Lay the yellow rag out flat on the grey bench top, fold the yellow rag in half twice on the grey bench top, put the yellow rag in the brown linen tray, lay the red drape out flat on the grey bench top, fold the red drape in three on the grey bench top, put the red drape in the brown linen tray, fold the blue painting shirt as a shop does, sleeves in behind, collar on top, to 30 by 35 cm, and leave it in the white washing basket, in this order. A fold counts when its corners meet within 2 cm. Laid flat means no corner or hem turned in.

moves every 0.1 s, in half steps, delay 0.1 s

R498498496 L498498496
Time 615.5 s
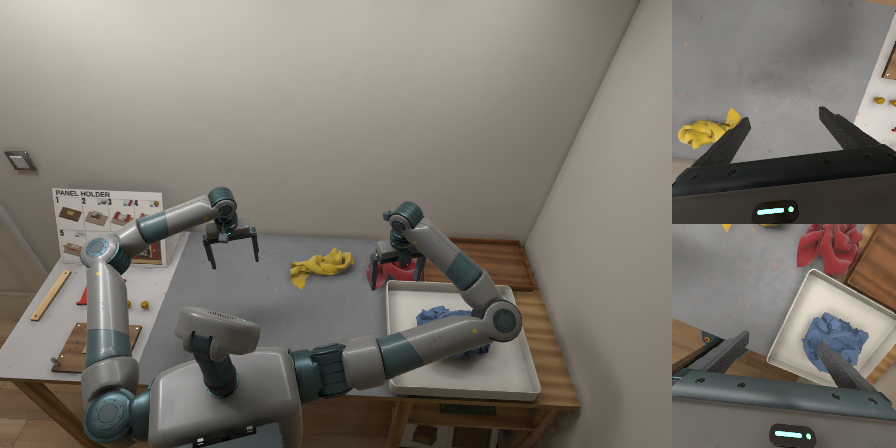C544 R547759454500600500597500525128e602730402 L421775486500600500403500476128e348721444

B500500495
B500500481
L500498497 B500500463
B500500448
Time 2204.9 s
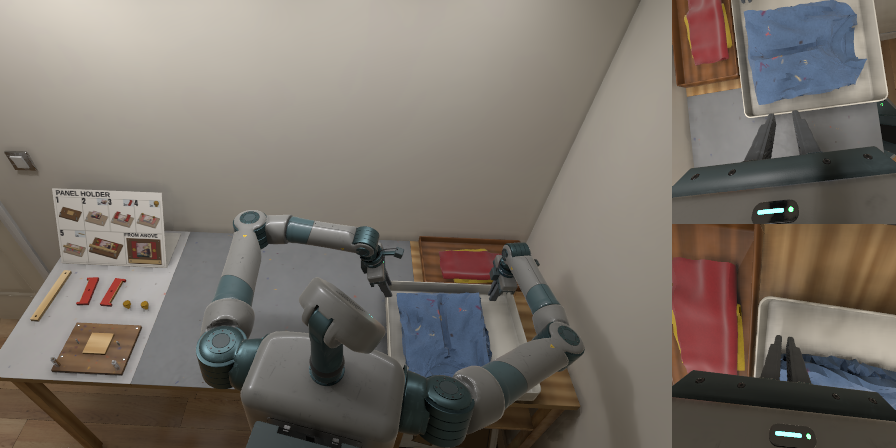C544 R646820487500599511495511401010e646747394 L547788469535594507497508400032e440728477

R470458503504500498500
R468462503504500501500
R470470500
R477476501
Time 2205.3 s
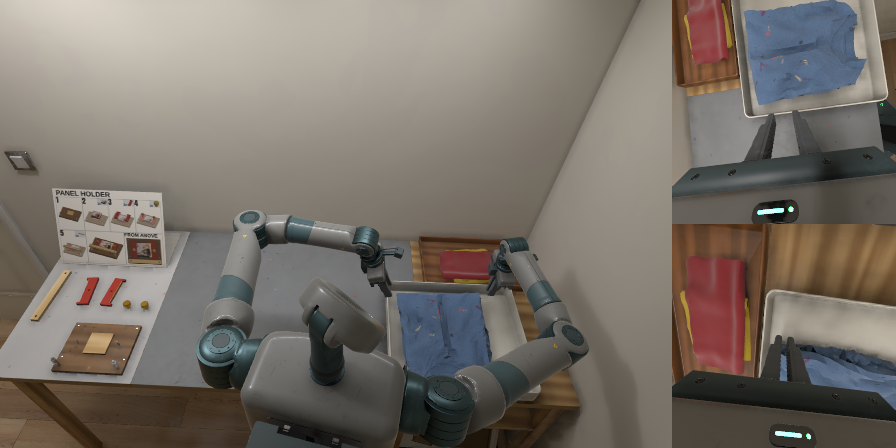C544 R642813488501599513495513401010e647745394 L547788469535594507497508400032e440728477

R484486499
hold
hold
hold
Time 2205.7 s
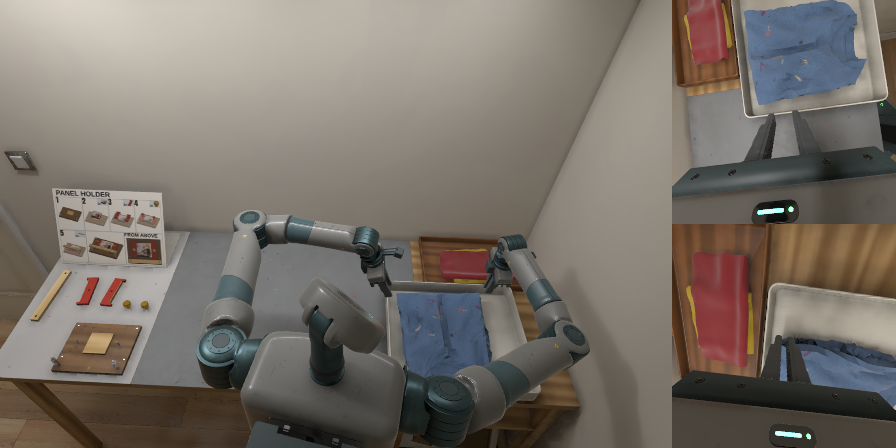C544 R640811488500599513495513401010e646745394 L547788469535594507497508400032e440728477

R496496499501500499500
hold
hold
R499498499
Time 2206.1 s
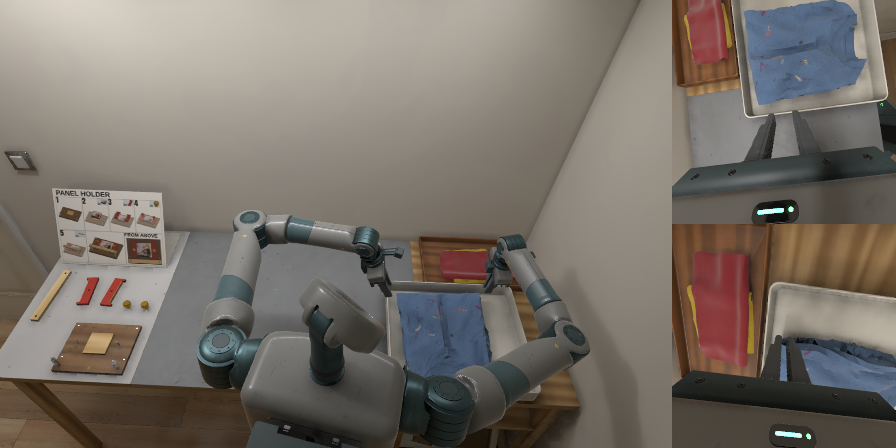C544 R640811488501599514495514401010e647745394 L547788469535594507497508400032e440728477

R494498500500500500497
R486496501
R469496501
R452498505
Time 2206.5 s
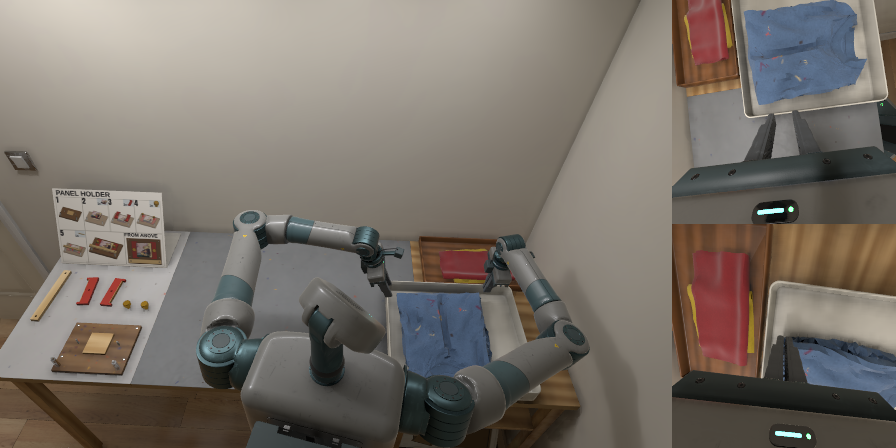C544 R639811489501599514495514401003e646745394 L547788469535594507497508400032e440728477

R439502507
R434502507
R434504507
R435506509
